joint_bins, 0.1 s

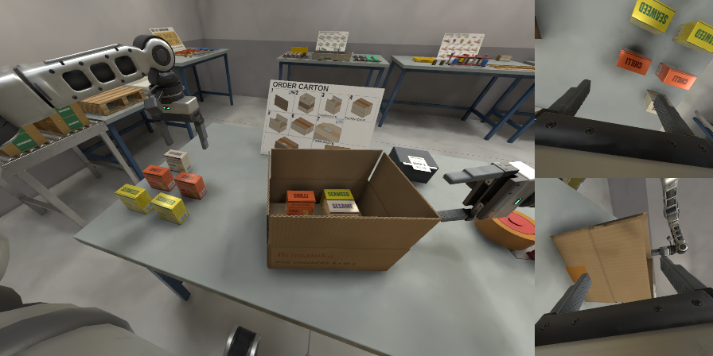R joints 50 45 -34 65 133 -106 5, 455 -235 178, -28 93 -24, -7 23 97, 110. L joints 101 63 -92 86 95 -98 30, 471 382 187, 0 -1 -100, -12 99 -1, 101. Torso joints 331. Base. Head 18 42. Camera 120 26 451, 71 23 -67, 31 -95 0

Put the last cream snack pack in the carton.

128 128 128 128 128 128 128 255 123 124 128 104 124 133 104 234 128 128 128 128 128 128
